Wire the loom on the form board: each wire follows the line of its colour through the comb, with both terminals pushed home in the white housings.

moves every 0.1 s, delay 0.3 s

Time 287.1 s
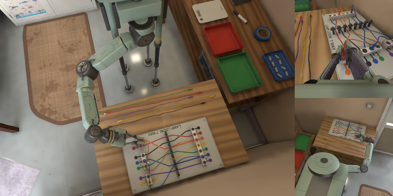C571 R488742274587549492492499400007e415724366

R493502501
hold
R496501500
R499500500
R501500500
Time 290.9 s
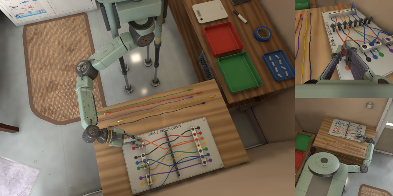C571 R486743274586550493492500400008e415724367

R495492500
R490486501
R487483501
R487484501
R492491501
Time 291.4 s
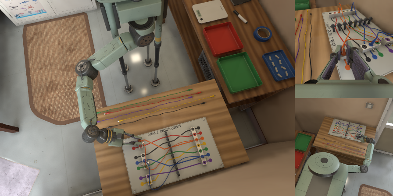C571 R485742274586550493492500400014e415724367

hold
hold
R501498500
R505486502500499504500
R511473506499497509518
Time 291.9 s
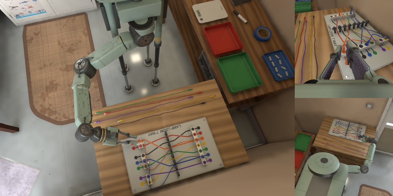C571 R480736275586550493491500400014e414720368

R522469512498496513500
R531473518499496515500
R539485522499495516500
R543496524499495515500
R544503525499496514500e506470492
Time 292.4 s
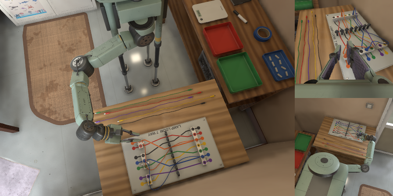C571 R487725279578562495496497400023e413706365

R545505526499496514500e511468487
R545505525499496513500e515469484
R545506525499496513500
R544506525499496514500
R544505525498495514500
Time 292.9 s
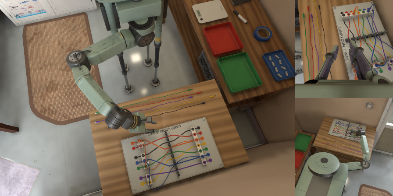C571 R511724292558581499505496400032e418689358

R544505525499495513500
R545505525499496513500
R544505524499496514500e546484470
R544505525499496514500e550498466
R545505525499496514500e557501467
